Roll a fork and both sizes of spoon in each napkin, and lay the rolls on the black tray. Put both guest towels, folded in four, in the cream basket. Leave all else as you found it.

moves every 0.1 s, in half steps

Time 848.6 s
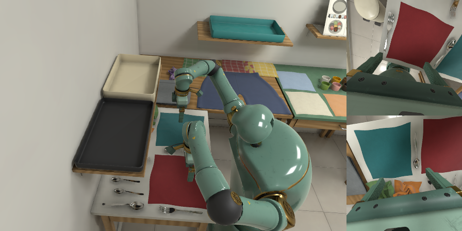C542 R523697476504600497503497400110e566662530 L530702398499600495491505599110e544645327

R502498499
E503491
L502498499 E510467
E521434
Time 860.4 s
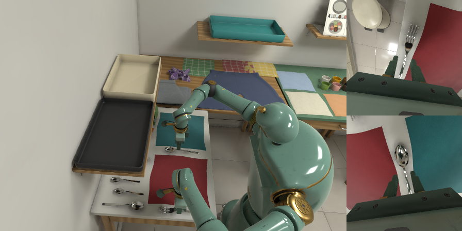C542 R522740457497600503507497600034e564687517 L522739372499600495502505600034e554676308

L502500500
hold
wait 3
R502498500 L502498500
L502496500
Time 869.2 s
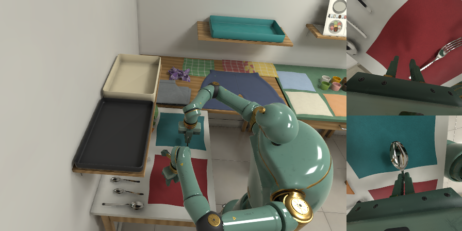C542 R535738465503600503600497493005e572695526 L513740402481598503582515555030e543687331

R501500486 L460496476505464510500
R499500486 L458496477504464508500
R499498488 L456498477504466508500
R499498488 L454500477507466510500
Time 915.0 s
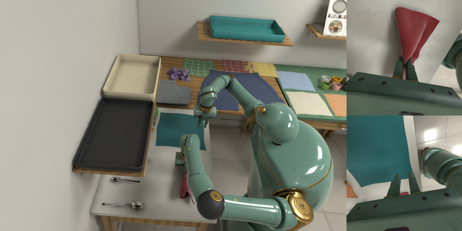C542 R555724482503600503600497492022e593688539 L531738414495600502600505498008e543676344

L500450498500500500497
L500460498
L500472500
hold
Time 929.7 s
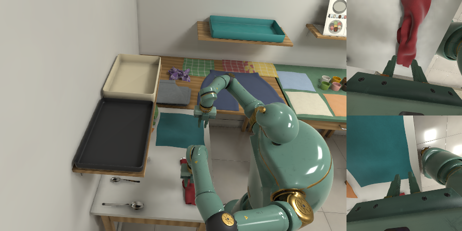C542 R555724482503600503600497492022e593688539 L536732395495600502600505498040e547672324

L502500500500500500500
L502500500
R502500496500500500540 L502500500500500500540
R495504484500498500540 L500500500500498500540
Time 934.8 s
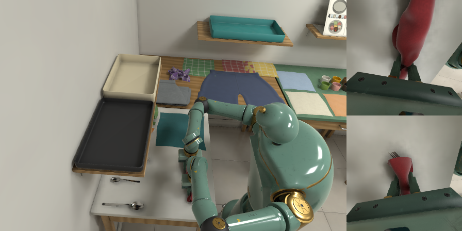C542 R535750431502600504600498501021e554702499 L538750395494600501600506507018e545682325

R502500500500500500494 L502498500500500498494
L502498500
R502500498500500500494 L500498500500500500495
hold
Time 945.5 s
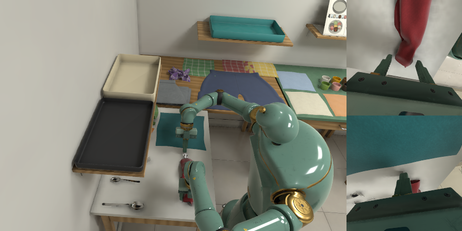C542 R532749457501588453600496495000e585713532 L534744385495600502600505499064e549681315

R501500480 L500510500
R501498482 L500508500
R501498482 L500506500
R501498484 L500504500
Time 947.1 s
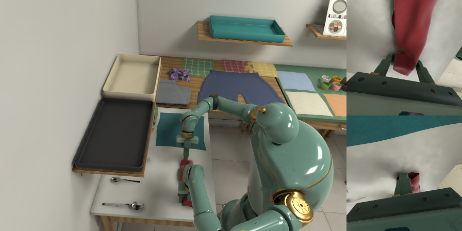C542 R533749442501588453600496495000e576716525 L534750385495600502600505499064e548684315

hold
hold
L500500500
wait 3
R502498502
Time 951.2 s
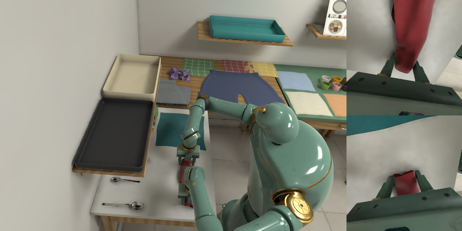C542 R534751438503600503600497492058e557702506 L535749382495600502600505498037e549684313

R502498500500500500491
L500500500500500500491
R500498500500500500491
L502500500500500500491
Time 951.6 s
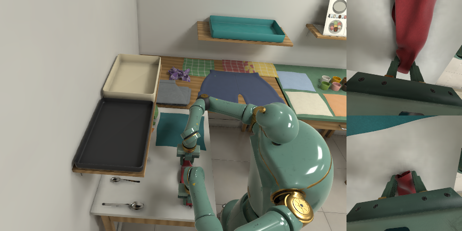C542 R534751438503600503600497492040e557702506 L534750382495600502600505498019e549684313

R502500500500500500491 L502498500
L502498500500500500491
R502500500500500500491
R500498500 L500500500500500500495
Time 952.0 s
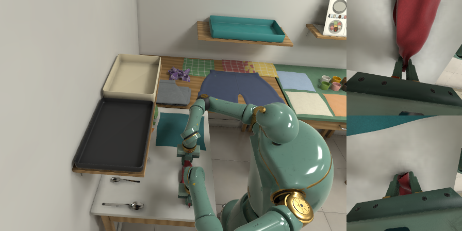C542 R534751438503600503600497493026e557702506 L535749382495600502600505498004e549684313

R500498500500500500491
L502500500500500500497
hold
hold
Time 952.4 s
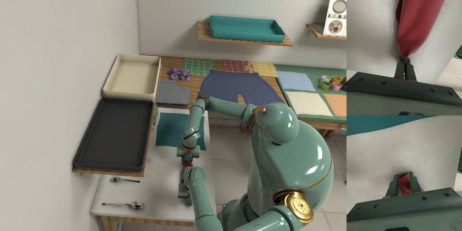C542 R534751438503600503600497493026e557702506 L535749382495600502600505499004e549684313

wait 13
L500498498
R502498502 L498498496
R502496504 L498496494
R502494506 L496496492
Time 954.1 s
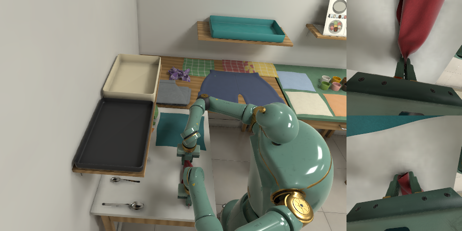C542 R534750438503600503600497493026e557702506 L534749382495600502600505499004e550684312

R502494506 L495494490
R502494504 L493494488
R500492504 L495492490
R500490504 L496490494
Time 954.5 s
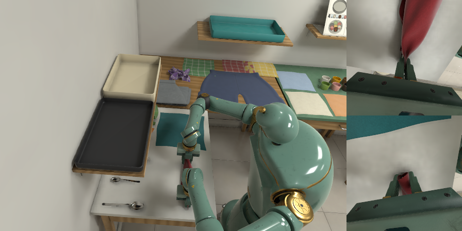C542 R534749439503600503600497492026e558701507 L533748379495600502600505499004e550683311

R500486506 L496484496
R502482506 L496480498
R502474504 L498476500
R500470504 L498472502
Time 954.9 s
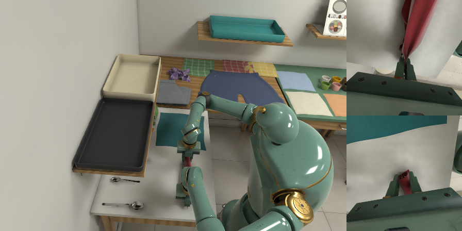C542 R534746440503600503600497493026e558699508 L532745379495600502600505499004e551681311

R500470504 L498470502
R498472502 L500470502
R500472502 L500468502
R502470502 L500470502
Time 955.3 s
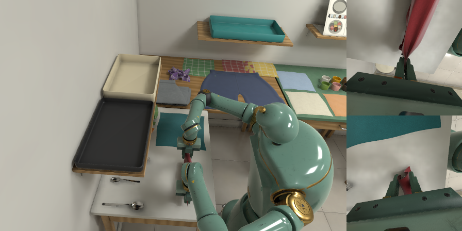C542 R534740441503600503600497492026e558695508 L531738380495600502600505499004e552677311

R502476504 L500476502
R502484504 L498486502
R502490502 L500492500
hold
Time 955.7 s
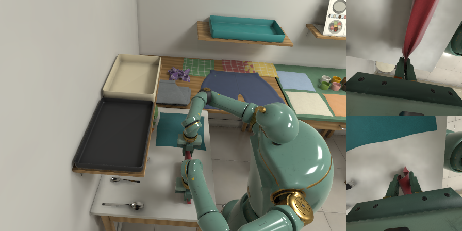C542 R534736442503600503600497492026e558693508 L531735380495600502600505498004e552675311

hold
hold
L500500500
hold
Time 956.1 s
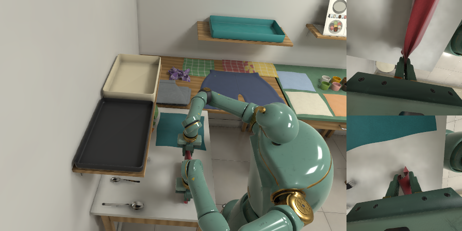C542 R534736441503600503600497492026e558693508 L531735380495600502600505499004e552675311

hold
hold
hold
R500494500500500502500 L502494500
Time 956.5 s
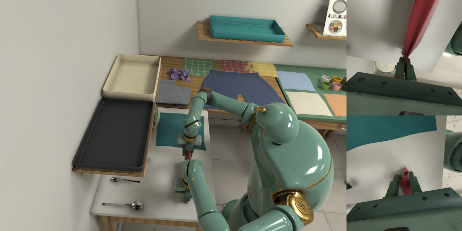C542 R534736441503600503600497492026e558693508 L531735380495600502600505499004e552675311

R502488500e504482500 L502486500500502502500e506488500
R502478500e508472500 L502478498e508478500
R504470502e512468497 L504470498e512472501
R502466500e514464495 L502466500e512468501
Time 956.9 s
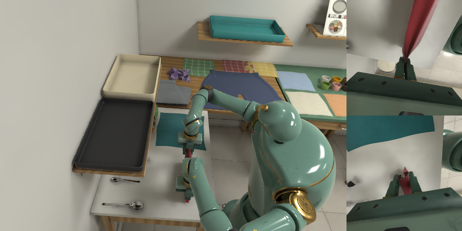C542 R534733441502600503600498492026e559688508 L531732380494600502600506498004e553671312

R502460500e516456495 L502458500e514462503
R502454500e516450495 L502452500e516458503
R502446500500500502500e516446495 L502446500e516454503
R502446502e516448495 L502446500500500502500e516454503
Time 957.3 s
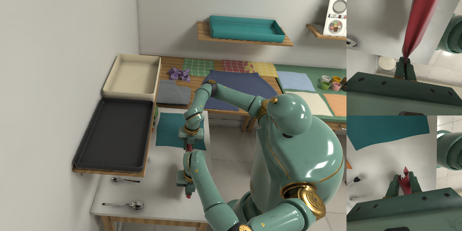C542 R534722441502600503600498492026e563678507 L531721380494600502600506498004e557662313

R502450502e516450495 L502450500e516456503
R502452500e516450493 L502452500e514456503
R502452500e514448493 L502452500e514454503
R500460500e512456495 L500460500e512460503
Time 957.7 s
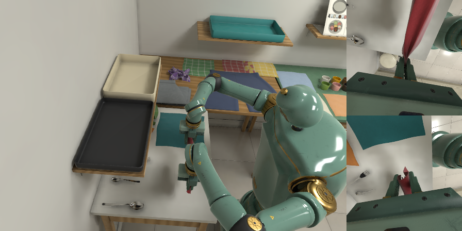C542 R534712441502600503600498492026e566667505 L531710380494600501600506498004e560652314

R500464500e512462495 L500464500e510466503
R500464500e512462495 L502464500e512466503
R502460500e512458495 L502460500e512464503
R504460500e512458495 L502460500e510464503
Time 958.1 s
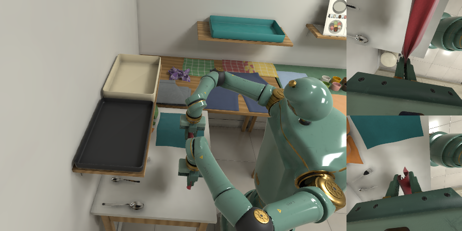C542 R534704441502600503600498492026e568658504 L531703380494600501600506498004e562645315

R502460502e512458495 L500460500e510464503
R500460502e512458495 L502460500e510462503
R500456500e512456493 L502456500e512460503
R502456500e512454493 L502456498e512458503
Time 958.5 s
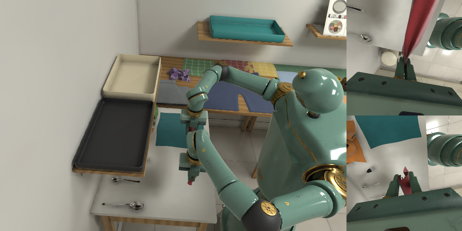C542 R534695441502600503600498492026e571649503 L531694380494600501600506498004e564636316

R502456500e512452493 L500454498e510458503
R500454500e512450493 L500452500e510458503
R500450500e510448493 L502452500e510456505
R502458502e510456495 L502458500e508460504
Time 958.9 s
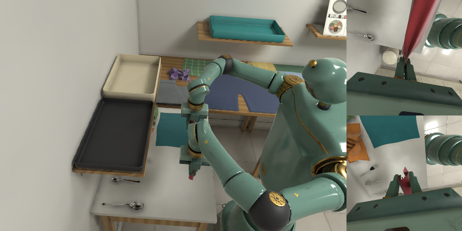C542 R534685441502600503600498492026e573638502 L531684380494600501600506498004e566627317

R502460502e510458495 L500460500e508462504
R500456500e510454493 L500456500e508458504
R500450500e508450494 L500450498e508456504
R502456500e508456496 L502458498e508462504
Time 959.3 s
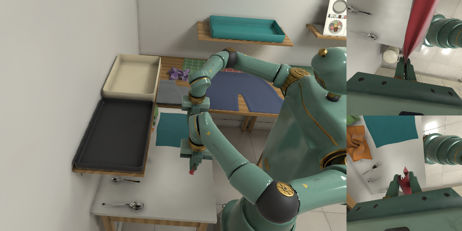C542 R534676441502600503600498492026e575629500 L531675380494600502600506498004e568618318

R502460500e508460496 L502460500e506464504
R500460500e508456494 L500458500e506462504
R500456500e508452494 L500454500e506458504
R502452500e508450494 L502452500502500500500e506456504
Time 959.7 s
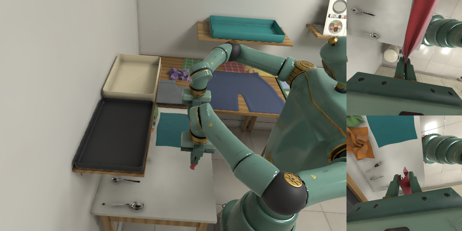C542 R534668441502600503600498492026e576619499 L531667380494600501600506498004e569610319

R502452502e506452496 L502454500e506456502
R500454502e506454496 L502454500e504458504
R500456502500500498500e506452494 L500454500500500500500e504460504
R500454500e506450494 L500454500e504460504
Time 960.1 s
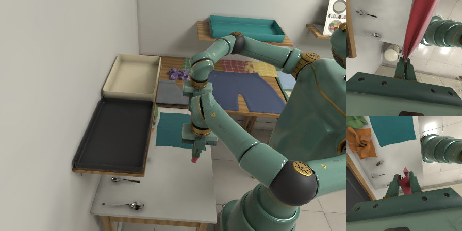C542 R534659441502600503600498492026e578609498 L531658380494600502600506498004e571601320

R500456500e506454496 L500458500e504460504
R502462500e504460498 L502462498500500500500e502464504
R502472500e504466498 L502470498e502472502
R500478500e504472498 L500476500e502480500
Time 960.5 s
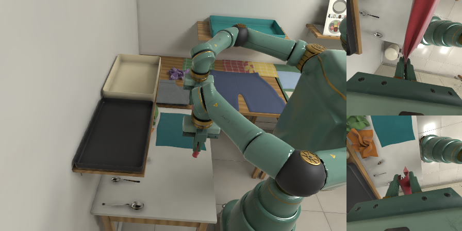C542 R534650441503600503600498492026e579600497 L531649380494600502600506498004e571593320

R500486500e502480500 L500486500
R502492502e500492498
R502496502
hold
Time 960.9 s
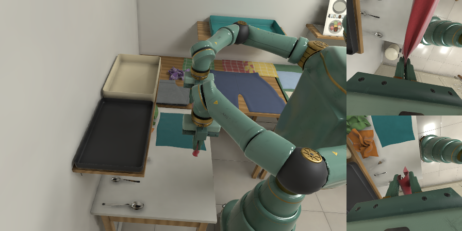C542 R534649441503600503600498492026e579598497 L531648380494600502600506498004e571592320

hold
hold
hold
hold
hold
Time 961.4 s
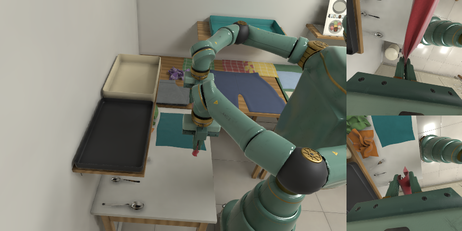C542 R534649442503600503600498492026e579598497 L531648380494600502600506498004e571592320

B501500500
B503500500
B505500500
B506500500
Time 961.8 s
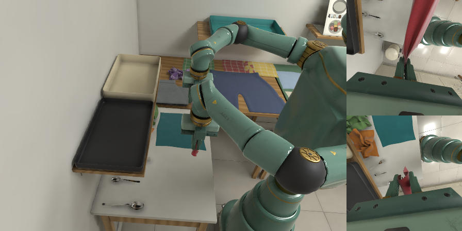C542 R532649442503600503600498492026e578598498 L529648380494600502600506498004e570592320

B508500500
B509500500
B509500500
B510500500
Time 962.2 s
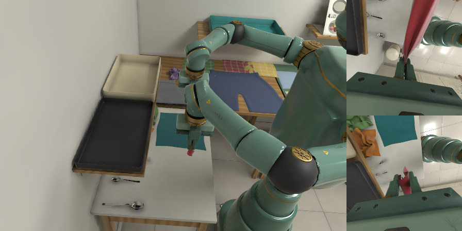C542 R529649442503600503600498492026e574598498 L526648380494600502600506498004e567592321

B510500500
B510500501
B511500501
B510500500
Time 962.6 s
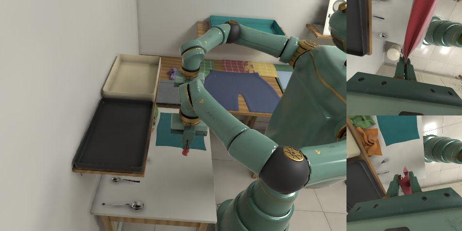C542 R524649442503600503600498493026e570598498 L521648380494600502600506499004e562592321

B509500500
R502498500 B509500500
B508500500
B507500500
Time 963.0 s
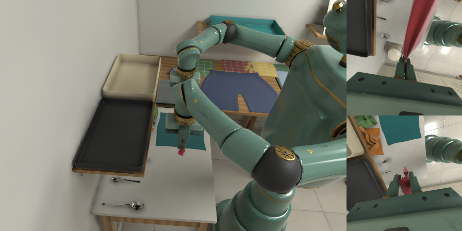C542 R520649442503600503600497493026e566598498 L518648380494600502600506498004e559592321

B505500500
B504500500
hold
hold
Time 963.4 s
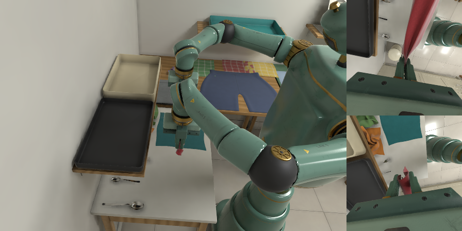C542 R519649442503600503600497493026e564598498 L516648380494600502600506498004e557592321

B501500500
B503500500
B504500500
B505500500
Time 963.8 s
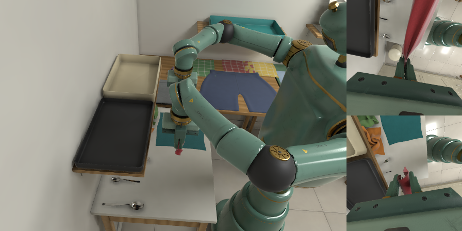C542 R518649442503600503600498493026e563598498 L515648380494600502600506498004e556592321

B507500500
B508500500
B509500500
B510500500
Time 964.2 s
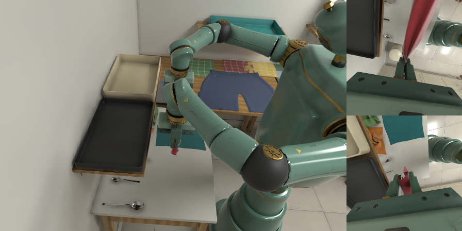C542 R514649442503600503600498493026e560598498 L512648381494600502600506498004e553592321

B511500501
B511501501
B510501500
B510500500
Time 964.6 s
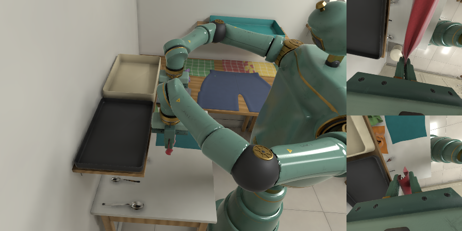C542 R510649442503600503600497493026e555598498 L507648380494600502600506499004e548592321

B510500500
B509500500
B508500500
B507500500
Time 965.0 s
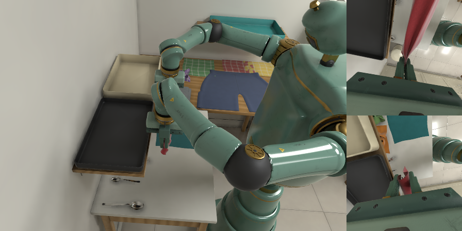C542 R506649442503600503600497493026e551598498 L503648381494600502600506499004e545592321

B505500500
B503500500
B502500500
hold
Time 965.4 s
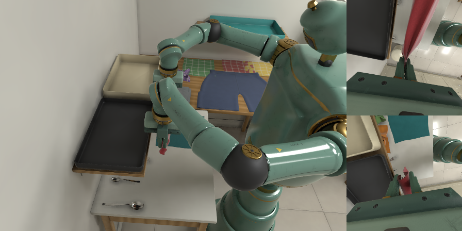C542 R505649442503600503600498493026e550598498 L502648381494600502600506499004e543592321

B502500500
B504500500
B506500500
B507500500
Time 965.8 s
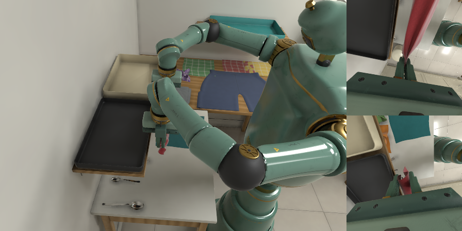C542 R503649442503600503600498493026e548598498 L500648381494600502600506499004e541592321

B508500500
B509500501
B510500501
B510500500
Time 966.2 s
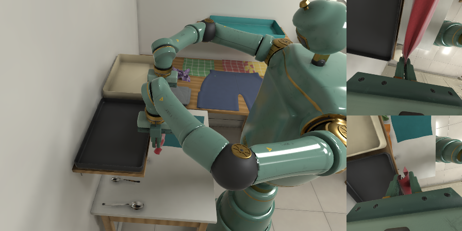C542 R499649442503600503600498493026e544598498 L496648381494600502600506499004e538592321

B509500500
L502498500 B508500500
B507500500
B505500500
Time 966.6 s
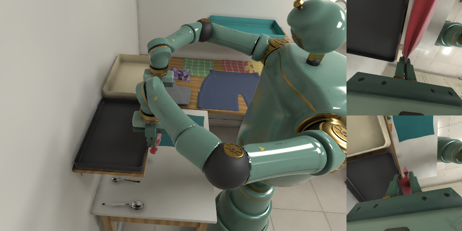C542 R496649443503600503600497493026e541598499 L493648381494600502600506499004e534592322

B503500500
hold
hold
hold
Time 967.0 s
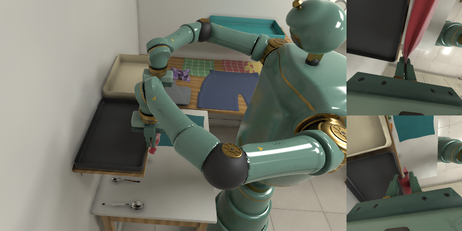C542 R495649443503600503600497493026e540598499 L493648381494600502600506499004e533592322

hold
R494490502500500502500 L494490504500500502500
R484480505500500504500 L484478507500500504500
R472468508500500508500 L469468510500502508500
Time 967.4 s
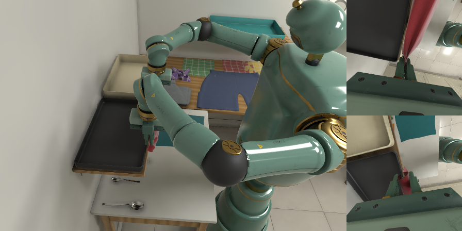C542 R493646443501600503600499493026e540597498 L490645382493600501600507499004e533591323

R459464510501500512500 L453464511501502512500
R436474510501500516500 L432476506501500516500
R416488507501500520500 L416494501501500520500
R404502503501500522500 L406504501503500522500
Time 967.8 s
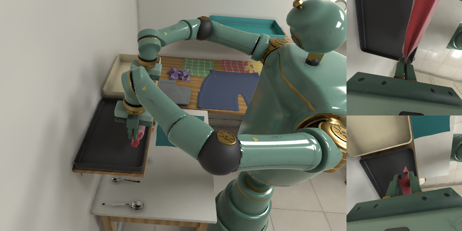C542 R478642445489599504599511493026e539594494 L475641383482598502598519498004e531591329

R404510505501500520500 L406508503503500520500
R408516507501500520500 L406516503501500520500
R410520507501500518500 L408522503501500520500
R412522505501500518500 L412524503501500518500
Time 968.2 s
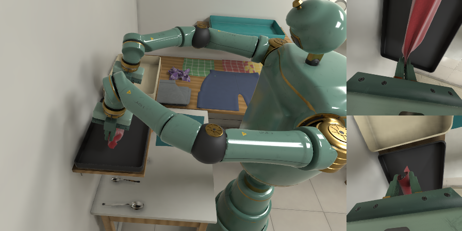C542 R459645446478597504597522493026e535598483 L456645384470595504595530498004e529597340

R420524505501500516500 L420526503501500516500
R438526506501500514500 L438528504501500514500
R458528504501500510500 L458528502499500512500
R474522501500500508500 L472522504499500510500
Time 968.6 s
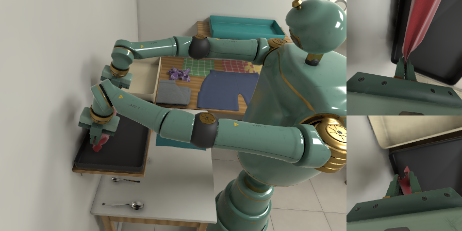C542 R447651447471596504595529493026e534602468 L445651385464593504593536498004e528602356

R484516499 L482514503
L490506501
hold
hold
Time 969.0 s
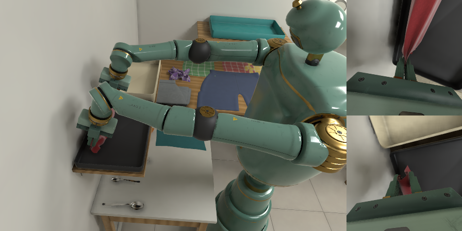C542 R445653446469595505595531493026e534604463 L442653385461592503592539498004e529604363

hold
hold
hold
hold
R502502502 L502502500
